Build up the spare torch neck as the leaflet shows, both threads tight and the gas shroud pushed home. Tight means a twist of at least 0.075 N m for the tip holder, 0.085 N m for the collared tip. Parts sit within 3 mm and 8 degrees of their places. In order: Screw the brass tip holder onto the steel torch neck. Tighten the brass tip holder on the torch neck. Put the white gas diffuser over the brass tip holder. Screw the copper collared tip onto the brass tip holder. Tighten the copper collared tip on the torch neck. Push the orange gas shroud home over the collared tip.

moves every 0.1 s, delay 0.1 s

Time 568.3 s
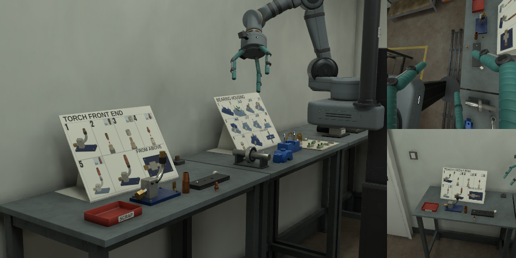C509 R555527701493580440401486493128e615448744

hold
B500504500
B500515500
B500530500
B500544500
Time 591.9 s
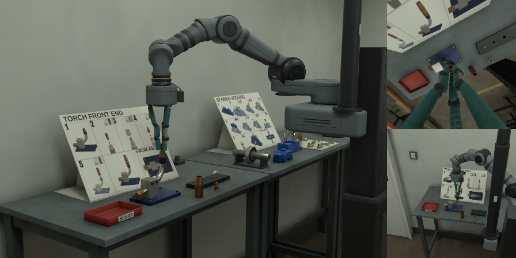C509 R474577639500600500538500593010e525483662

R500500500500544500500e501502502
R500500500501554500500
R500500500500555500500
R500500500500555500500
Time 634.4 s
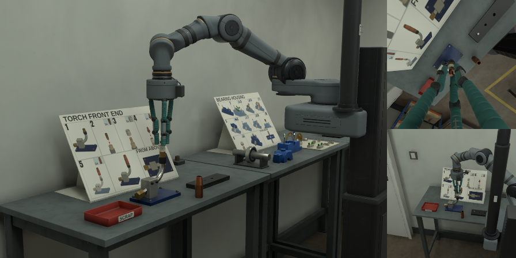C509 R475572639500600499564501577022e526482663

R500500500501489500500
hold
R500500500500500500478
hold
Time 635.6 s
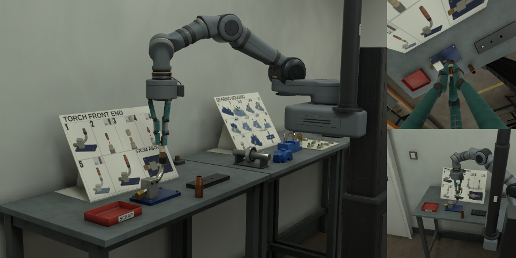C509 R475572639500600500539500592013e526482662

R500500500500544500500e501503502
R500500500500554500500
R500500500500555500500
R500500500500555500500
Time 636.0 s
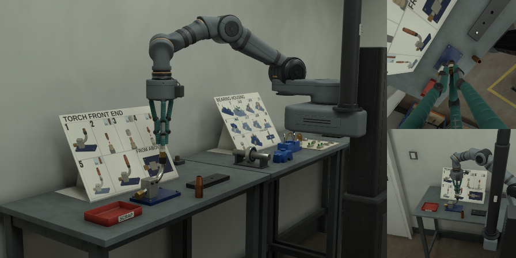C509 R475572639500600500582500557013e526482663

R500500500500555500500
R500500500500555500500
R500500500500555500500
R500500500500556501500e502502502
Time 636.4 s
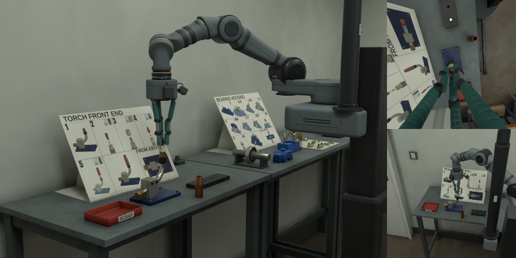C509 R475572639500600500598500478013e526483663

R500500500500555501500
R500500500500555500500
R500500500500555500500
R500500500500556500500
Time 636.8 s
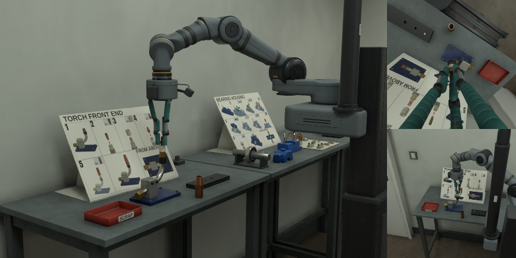C509 R475572639500600500549500413013e526483663

R500500500500556500500e501504502
R500500500500555500500
R500500500500555500500
R500500500500555500500
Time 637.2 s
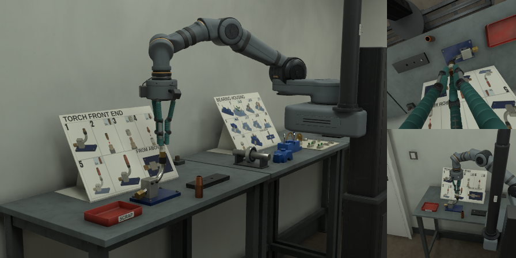C509 R475572639500600500468500405013e526484663

R500500500501556500500
R500500500501556500500
R500500500500555500500e501503502
R500500500500555501500
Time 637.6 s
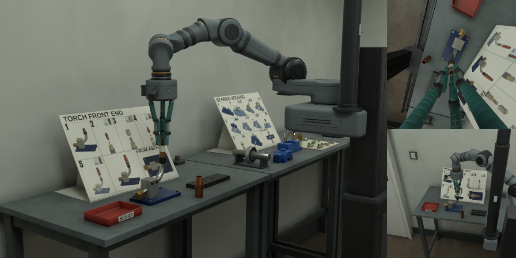C509 R475572639501600500408501461013e526485663

R500500500501555500500
R500500500500555500500
R500500500500555500500e500505502
R500500500500555500500
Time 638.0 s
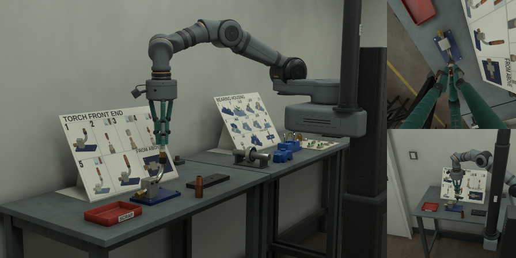C509 R475572639500600500409500542013e526486664

R500500500500551500500
R500500500501532500500
hold
R500500500500502500500
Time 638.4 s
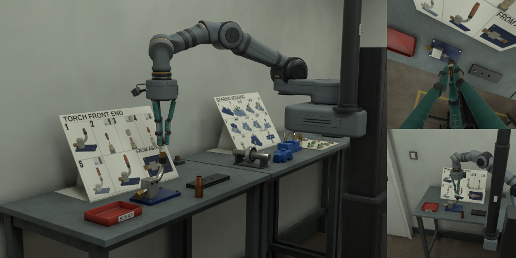C509 R475572639500600500457500590013e526488664

hold
hold
R500500500500500500510
R500500500500500500509
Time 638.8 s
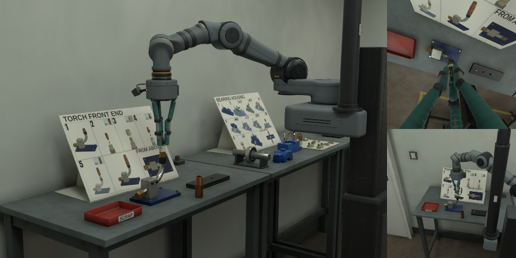C509 R475572639500600500458500591013e526488664

hold
hold
R500500500500496500500
R500500500500476500500
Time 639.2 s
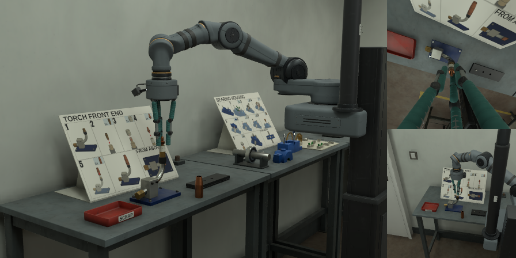C509 R475572639500600500458500591022e526488664

R500500500500456500500
R500500500500447500500
R500500500500444500500
R500499500500444500500
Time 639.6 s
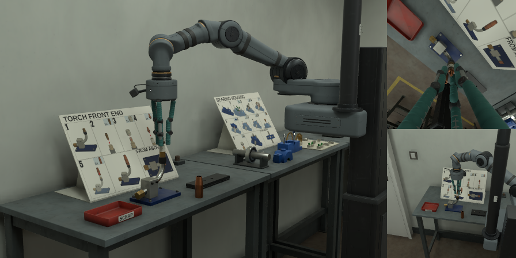C509 R475572639500600500417500556022e526486664

R500500500500445500500e500501500
R500500500500445500500
R500500500500445500500
R500500500500445500500
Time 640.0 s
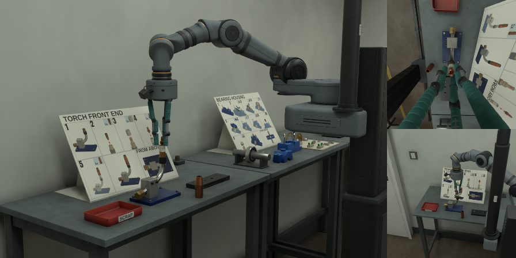C509 R475572639500600500403500475022e527486664

R500500499500444499500
R500500500500445499500
R500500500500445500500
R500500500500445500500
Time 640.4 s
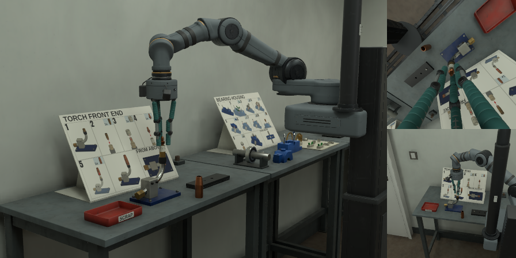C509 R474572638500600500454500411022e526484663

R500499500500445500500
R500500500500445500500
R500500500500445499500
R500500500500445499500e499502500
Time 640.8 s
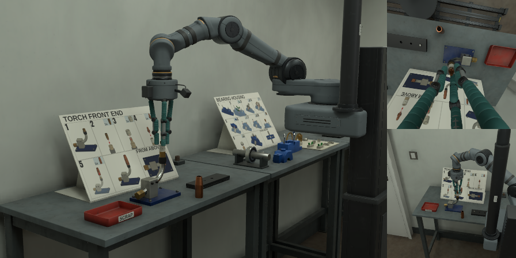C509 R475572638499600500535500406022e527483663

R500500500500445500500
R500500501500444500500
R500499500500445500500
R500500499500445500500
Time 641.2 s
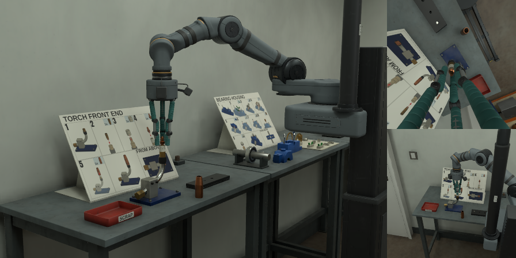C509 R475572639500600500593500463022e526483663

R500500500500445500500
R500500500500445500500
R500500500500444500500
R500500500501444500500
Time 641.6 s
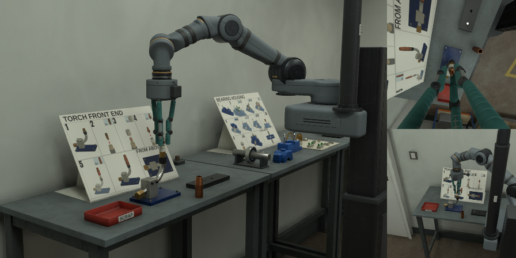C509 R474572639500600499590501544022e526482663

R500500500501449500500
R500500500500468500500
R500500500500489500500
hold
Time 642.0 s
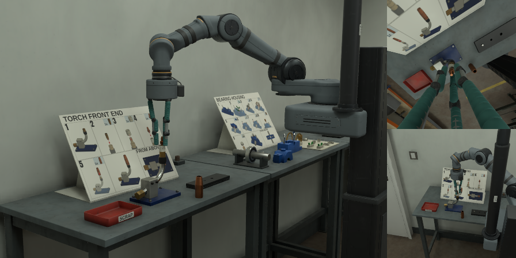C509 R474572638500600500541500591022e526481662

R500500500500500500478
hold
hold
R500500500
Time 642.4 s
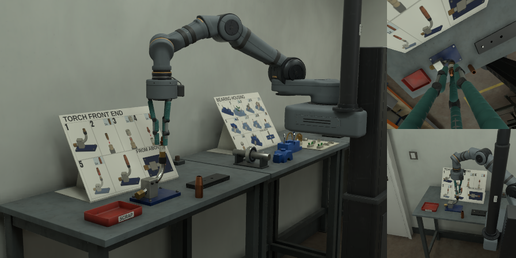C509 R475572639500600500539500592015e526481662

hold
hold
R500500500500504500500
R500500500500523500500e500503501
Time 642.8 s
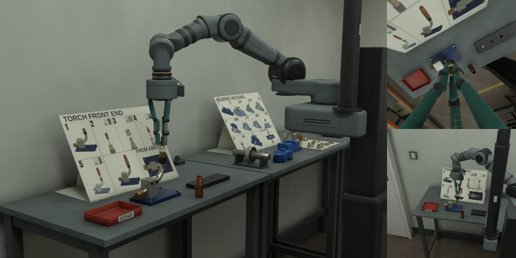C509 R475572639500600500539500592013e526481662

R500500500500544500500
R500500500500554500500
R500500500500555500500
R500500500500555500500
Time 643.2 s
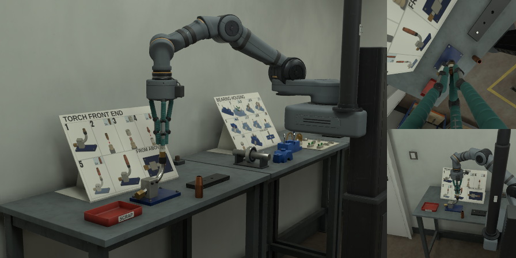C509 R475572639500600500582500558013e526482663

R500500500500555500500e501504502
R500500500500555500500
R500500500500555500500
R500500500500555500500
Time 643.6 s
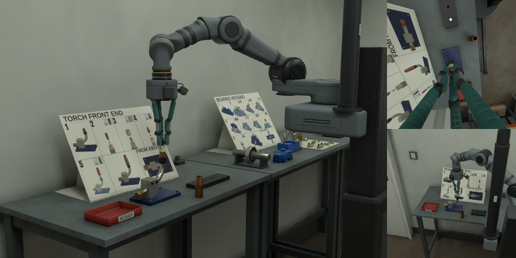C509 R475572639500600500598500478013e526483663

R500500500500555500500
R500500500500556500500
R500500500500555500500
R500500500500555501500
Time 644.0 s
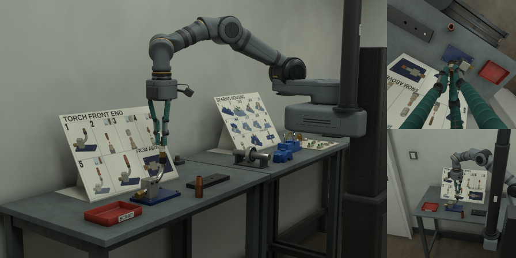C509 R475572639500600500549500413013e526483663

R500500500500555501500e501505502
R500500500500556500500
R500500500500556500500
R500500500500555500500
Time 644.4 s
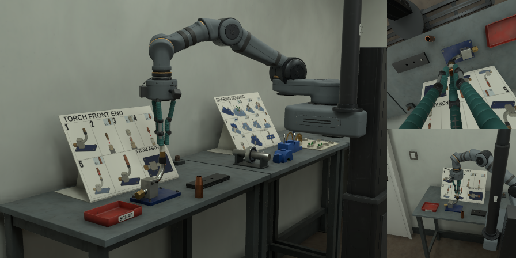C509 R475572639500600500468500405013e526485663

R500500500500555500500
R500500500500555500500
R500500500501556500500
R500500500501555500500
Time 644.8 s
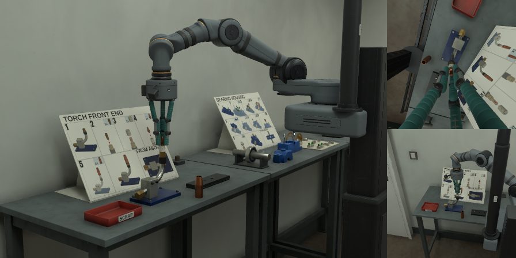C509 R475572639500600500408500461013e526485664

R500500500500555500500
R500500500500555500500e501504502
R500500500500555500500
R500500500501556500500
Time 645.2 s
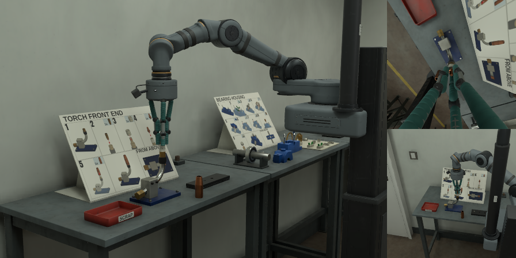C509 R475572639500600500409500542013e526486664

R500500500501551500500
R500500500500532500500
R500500500500511500500
hold
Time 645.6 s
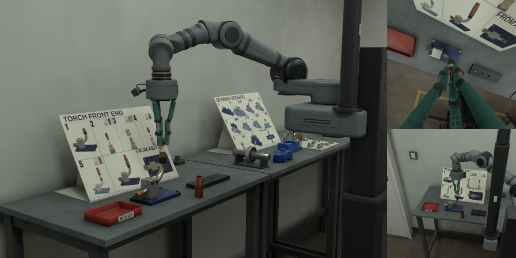C509 R475572639500600500457500590013e526487664

hold
R500500500500500500510
R500500500500500500509
hold
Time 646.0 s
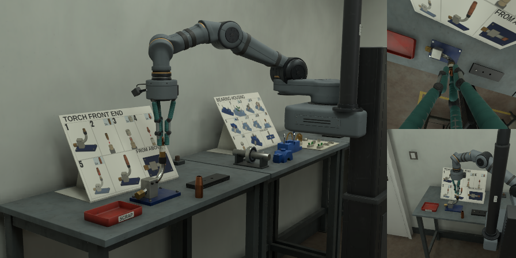C509 R475572639500600500458500591014e526487664

hold
R500500500500496500500
R500500500500477500500
R500500500500456500500
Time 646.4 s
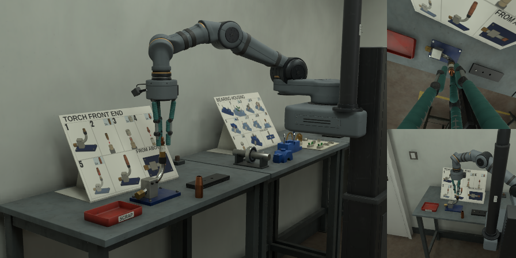C509 R475572639500600500456500590022e526487664

R500499500500446500500
R500499500500445500500e500500500
R500500500500445500500
R500501501500445500500
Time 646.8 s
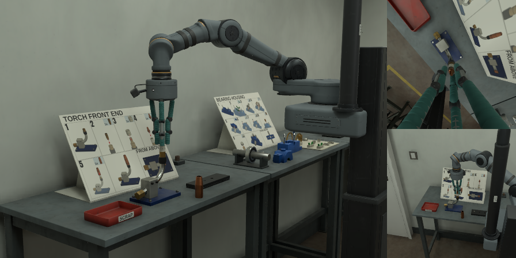C509 R474572638500600500407500537022e526486664

R500500500500445500500
R500500500500445500500
R500500500500445499500
R500500500500445499500
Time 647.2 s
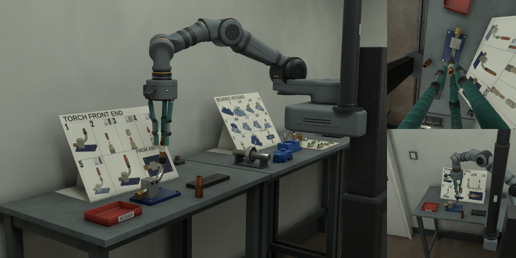C509 R474572639500600500411500455022e527485664

R500500500500445500500
R500500500500445500500
R500499500500445500500
R500499500500445500500e501501501
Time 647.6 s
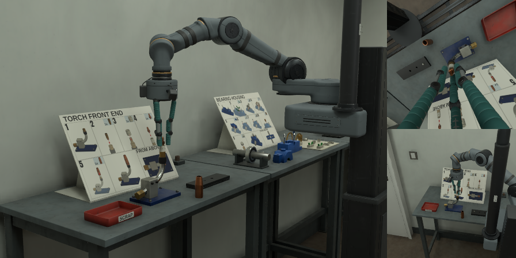C509 R475572639500600500473500404022e526483663

R500500500500444499500
R500500500500445499500
R500500499500445500500
R500500500500445500500
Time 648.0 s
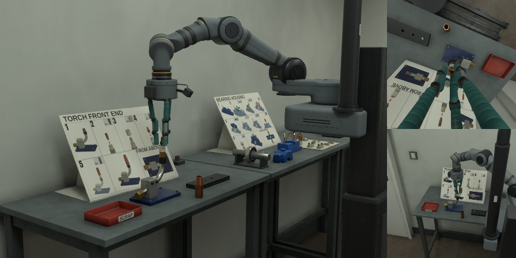C509 R474572639500600500554500416022e526483663

R500500500500445500500
R500500500500445500500
R500500500500445499500
R500500500500444499500
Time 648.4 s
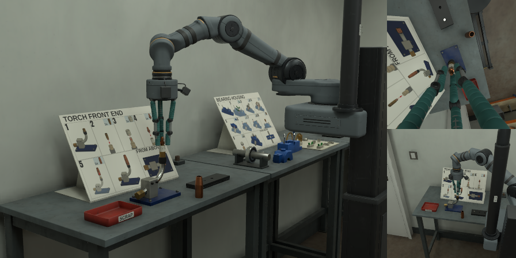C509 R474572638499600500599501483022e526482663

R500500500500445500500
R500500501500445500500
R501500500500444500500
R500500499500449500500
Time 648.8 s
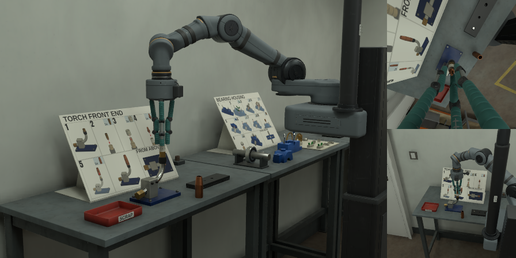C509 R474572639500600499578500562022e526482663

R500500499500468500500e501503501
hold
hold
R500500501500500500478
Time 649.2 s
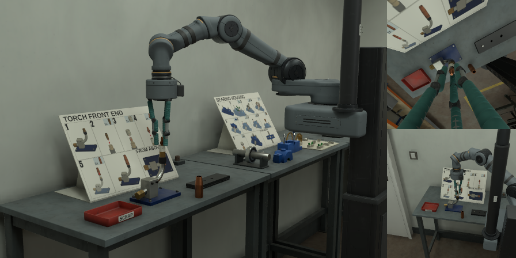C509 R475572638500600500539500592022e526482663

hold
hold
hold
R500500500
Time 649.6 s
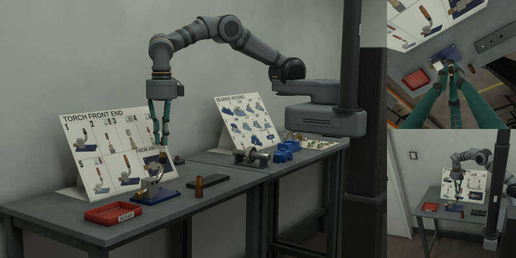C509 R475572639500600500539500592014e526482663

hold
hold
hold
R500500500500504500500
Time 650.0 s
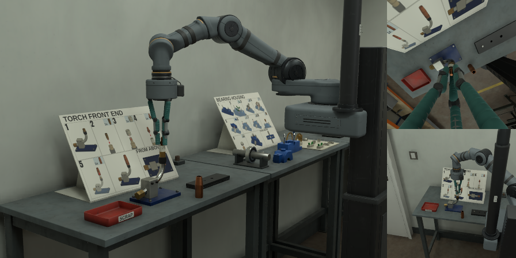C509 R475572639500600500539500592013e526482663

R500500500500523500500
R500500500500544500500
R500500500500554500500
R500500500500555500500
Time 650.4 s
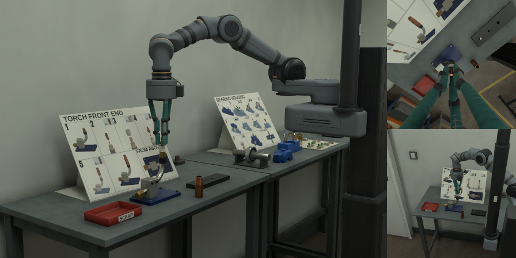C509 R475572639500600499568500573013e526482663

R500500500500555500500
R500500500500555500500
R500500500500555500500
R500500500500556500500e500504501
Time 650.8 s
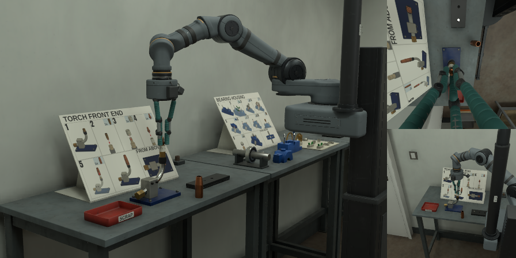C509 R475572639500600500600500499013e526482663

R500500500500555500500
R500500500500556500500
R500500500500556500500
R500500500500555500500
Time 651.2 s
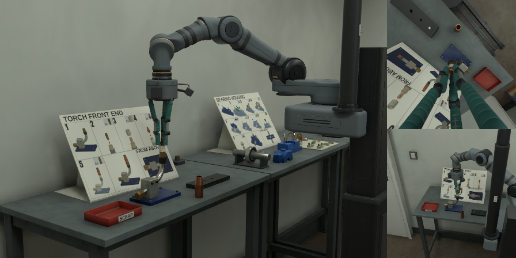C509 R475572639500600500566500425013e526483663

R500500500500555500500
R500500500500555500500e499505501
R500500500500556500500
R500500500500555501500
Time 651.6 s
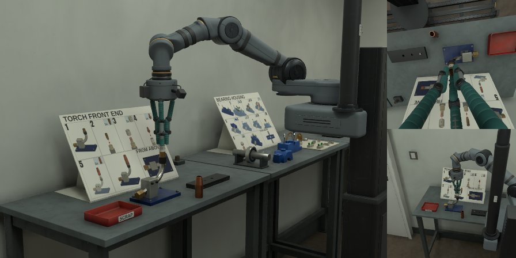C509 R475572639500600500488500401013e526484663

R500500500500555500500
R500500500500555500500
R500500500500555500500
R500500500500555500500
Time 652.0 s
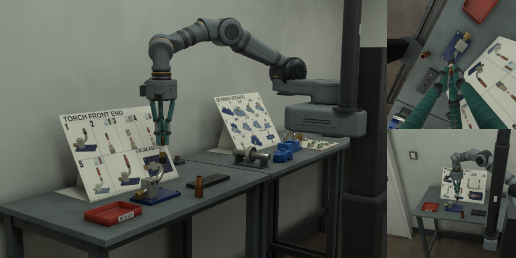C509 R475572639500600500418500443013e526485663

R500500500500556500500
R500500500501556500500e501505501
R500500500501555500500
R500500500500555500500
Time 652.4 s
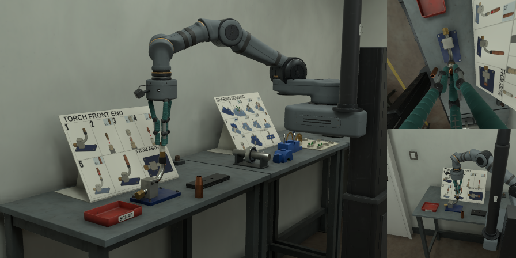C509 R475572639500600500402500522013e526486664

R500500500500555500500
R500500500501552500500
R500500500501532500500
R500500500500511500500
